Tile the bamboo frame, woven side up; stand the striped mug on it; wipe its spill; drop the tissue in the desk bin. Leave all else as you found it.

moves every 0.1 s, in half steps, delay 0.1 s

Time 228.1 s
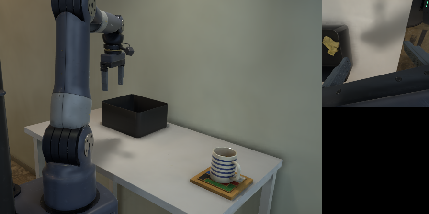C516 R457569542501600500465500406110e444495460

R502500499
hold
hold
hold
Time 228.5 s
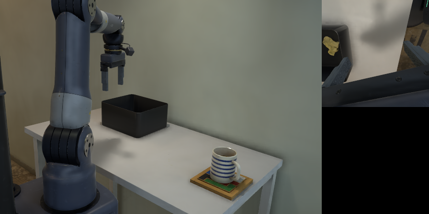C516 R457569542501600500465500406110e444495460

hold
hold
hold
hold
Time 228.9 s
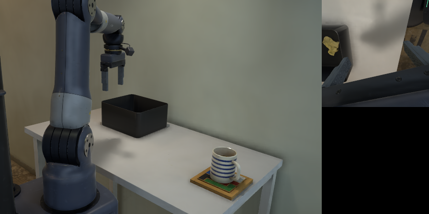C516 R457569542501600500465500406110e444495460

hold
hold
hold
hold
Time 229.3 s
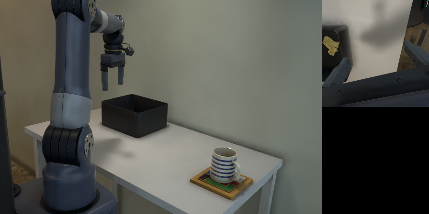C516 R457569542501600500465500406110e444495460

hold
hold
hold
hold
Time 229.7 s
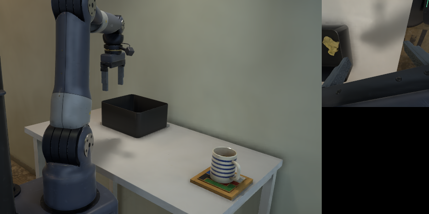C516 R457569542501600500465500406110e444495460

done
